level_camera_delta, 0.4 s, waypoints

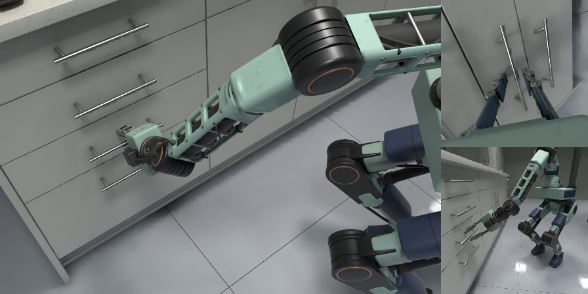R -224 779 690, -49 57 66, 35 82 -46, 38. Camera 1302, 0 76 65, 100 0 0

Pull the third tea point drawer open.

R497505506500501500500
